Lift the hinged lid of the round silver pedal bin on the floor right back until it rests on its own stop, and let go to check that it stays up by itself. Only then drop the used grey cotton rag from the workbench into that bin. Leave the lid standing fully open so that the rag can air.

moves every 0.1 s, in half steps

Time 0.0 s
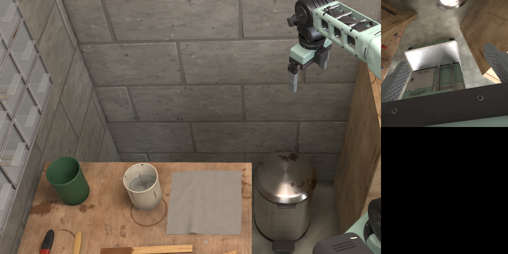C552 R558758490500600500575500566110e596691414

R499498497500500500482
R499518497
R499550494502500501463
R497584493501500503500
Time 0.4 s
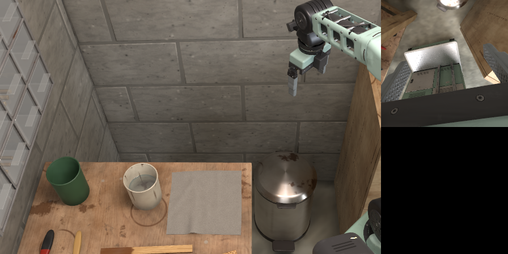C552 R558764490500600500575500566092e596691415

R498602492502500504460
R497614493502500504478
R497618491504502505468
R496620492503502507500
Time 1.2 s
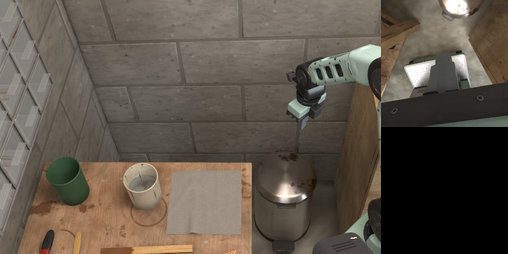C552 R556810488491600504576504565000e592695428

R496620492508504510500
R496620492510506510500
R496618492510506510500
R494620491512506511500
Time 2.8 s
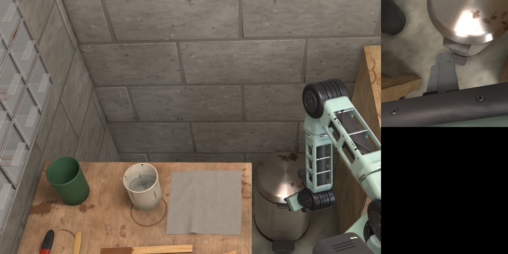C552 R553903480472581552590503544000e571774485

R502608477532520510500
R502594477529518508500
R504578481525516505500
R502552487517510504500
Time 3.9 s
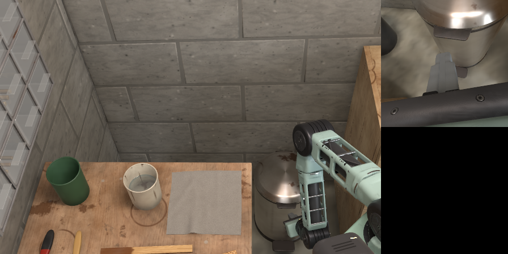C552 R553923475476567570595500532000e565811479

hold
hold
hold
R499520502502500501500
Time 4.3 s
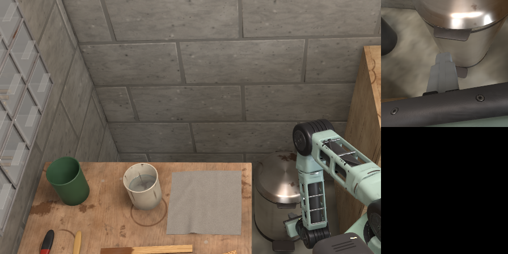C552 R553923475476567570595500532000e565811479

R495544507503500502500
R495564514506500502500e506560480
R494568523509500504500e512568476
R496562534514500505500
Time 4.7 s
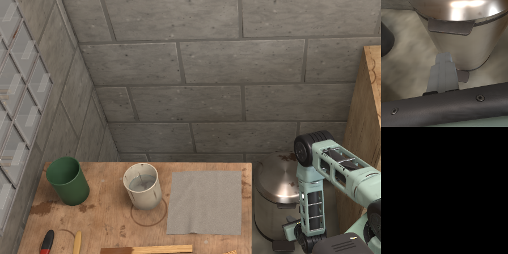C552 R552935479475563573595500532000e566821476

R499548540515502506500
R500530542512502504500
R501516537
R500504532
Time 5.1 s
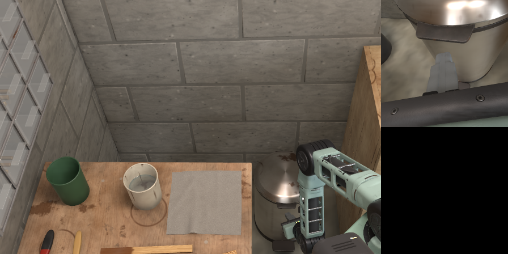C552 R552941487475558578595500531000e568828473

R501496527
R501488520
R501482516
R503476507
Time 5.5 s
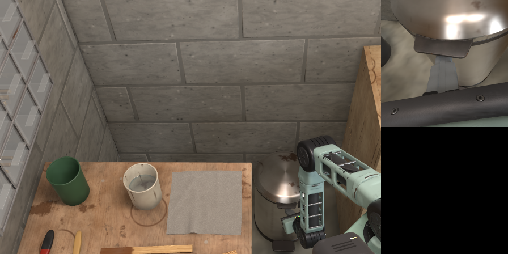C552 R552939491475558578595500531000e569826475

R501472503
R500470500
R500468500
R501460503502500501500
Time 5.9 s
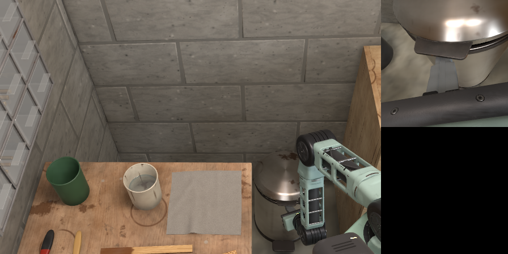C552 R552933491475558577595500531000e568821477

R501450506
R501436513
R501424523
R501412537
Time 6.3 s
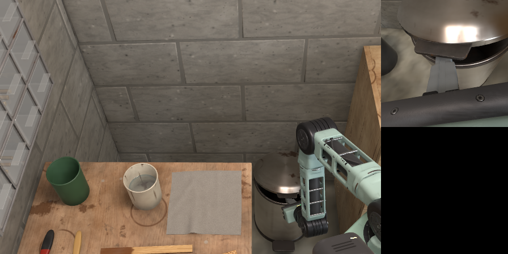C552 R552921493474558578595500531000e568811481

R502406550e512402528
R502402557e521396526
R502404560
R504406568
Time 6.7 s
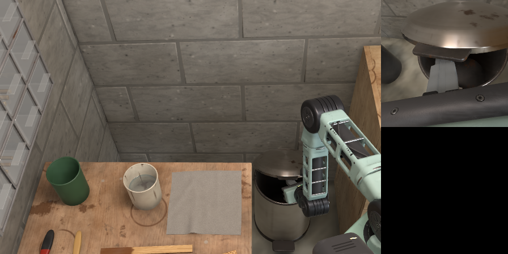C552 R553903503474558578595500531000e571791485

R504410576
R505416581
R503424583
R503430590
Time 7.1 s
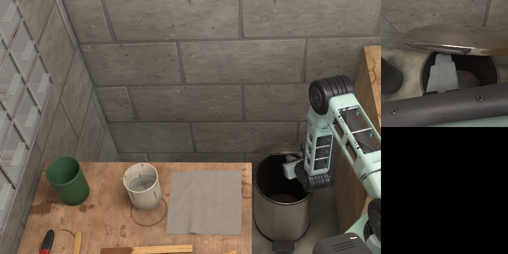C552 R554888519474558578595500531000e575772486

R504436593
R505444598
R506452599
R506464599
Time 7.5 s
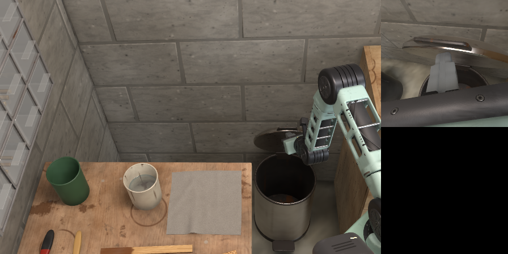C552 R555878538474558578595500531000e580761485

R505472594
R505484581
R502490567
R503494551
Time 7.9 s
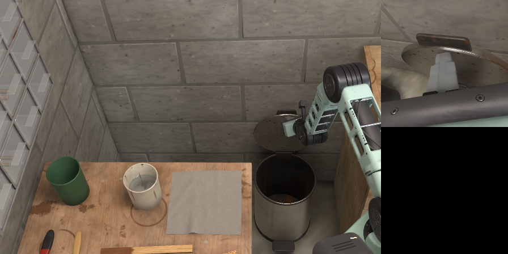C552 R556876554474557578595500531000e583760486

R503496538
R502496521
R501498503
R499496480
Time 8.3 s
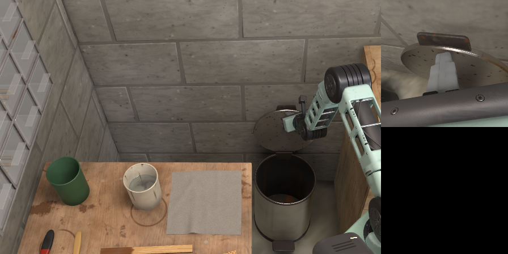C552 R556876557474557578595500531000e584761487

R497496459
R496492439
R497490430e495480494
R496486432
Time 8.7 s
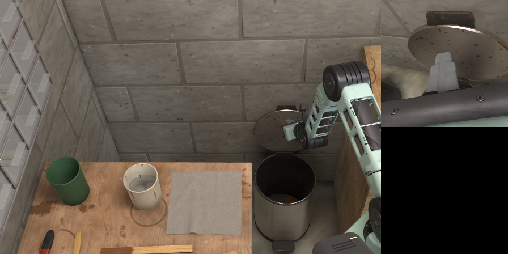C552 R556874546474557578595500531000e583758485

R497484444
R498488464
hold
hold
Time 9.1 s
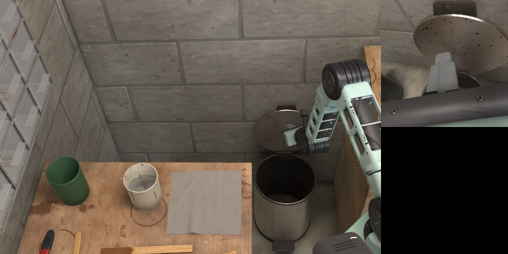C552 R555873540474557578595500531000e582755484

hold
R489474480492492497500
R479448461485484494500
R464422446480478491500
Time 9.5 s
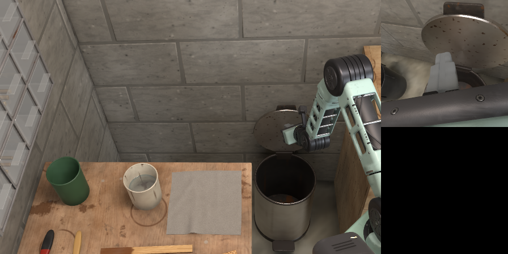C552 R553867536471563572593500537000e582749482

R456416440477476487500
R447408439475472483500
R446406438476472481500
R443406438478472480500
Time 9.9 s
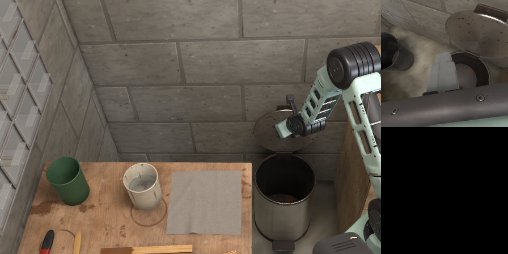C552 R543850524467576556585497553000e581728470

R442406436479472481500
R442406436479472481500
R445408432479474481500
R445408432480474479500
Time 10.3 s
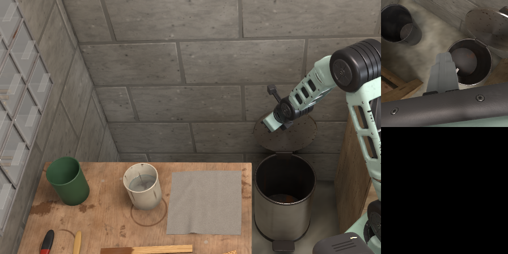C552 R532833512469587539573496568000e579712454

R447408429482476480500
R450410429484476481500
R449412426484476481514
R452414423485476480500
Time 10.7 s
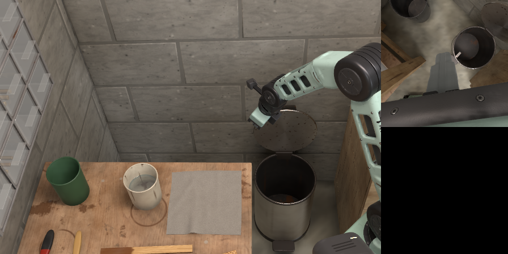C552 R522816499475594525561495579000e578703439

R451416420485476480527
R452416415485478483500
R454420415487480484540
R455422410487480484526
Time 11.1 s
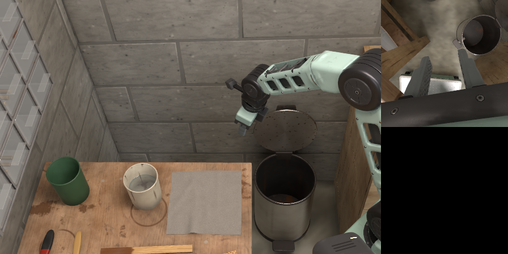C552 R513800483484598513548496588041e578698429

R456426406489480485515
R457430404489482485500
R457436400490482486513
R459440398492484487500
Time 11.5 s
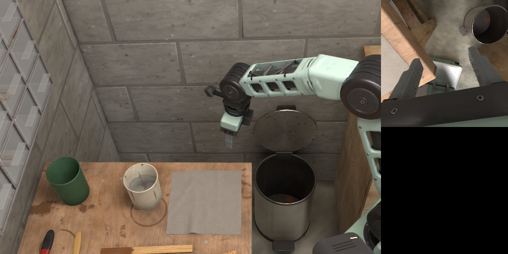C552 R504787464492600505536498593068e577696422

R461446395492486490500
R460452392494488491500
R460460389496490492500
R462468391496492495500
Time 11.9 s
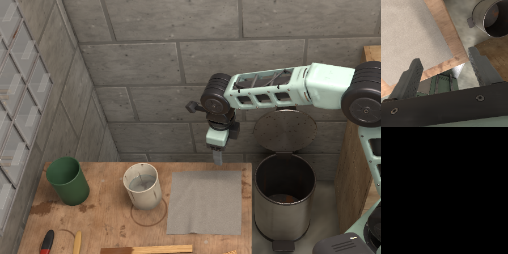C552 R496778444498600501529499596068e575695416

R464476394496494495500
R469484408498496496500
R475492424
R486496454500498500500
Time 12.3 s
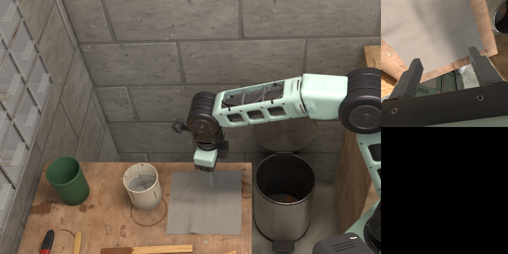C552 R490776427500600500527500596068e572695412

hold
hold
hold
R488520492
R479542485
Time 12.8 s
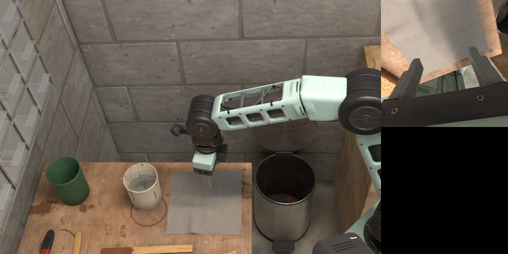C552 R490776426500600500526500597068e571696412

R472564481
R477572484
R484576489
R490570490
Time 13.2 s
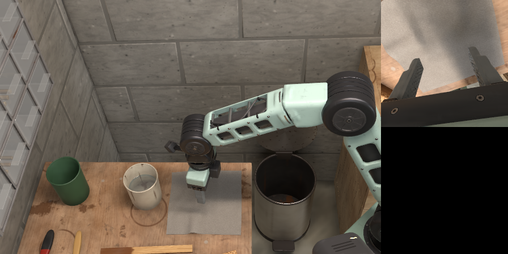C552 R485790423500600500526500597068e563699414

R495558494
R498548496
R501536498
R501526498
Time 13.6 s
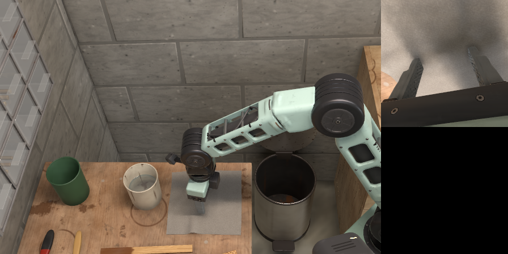C552 R484800422500600500526500597068e559702416

hold
hold
R501502498500500500490
R501502498500500500490
R501502498500500500490
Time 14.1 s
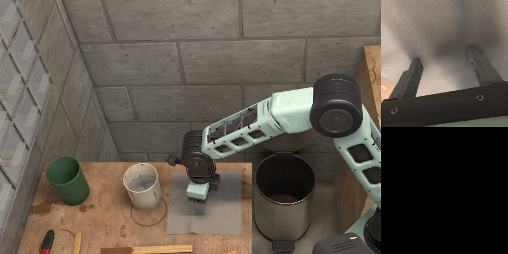C552 R484802422500600500526500597066e558702416

R501502498500500500490
R501502498500500500490
R501502498500500500490
R501502498500500500490
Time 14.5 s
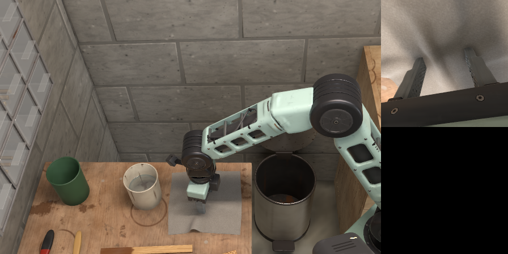C552 R484802422500600500526500597058e558702416

hold
R501502498500500500490
R501502498500500500490
R501502498500500500490
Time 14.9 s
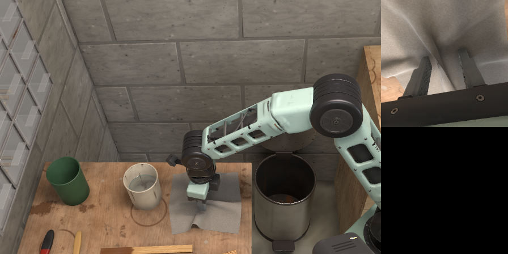C552 R484802422500600500526500597039e558702416

R501502498500500500490
R501502498500500500490
R501502498500500500490
R503502499500500500490
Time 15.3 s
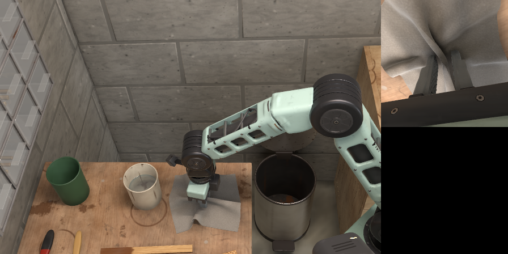C552 R484802422500600500526500597019e558702416

R503502499500500500490
R501502498500500500490
R501502498500500500494
R501502498500500500495
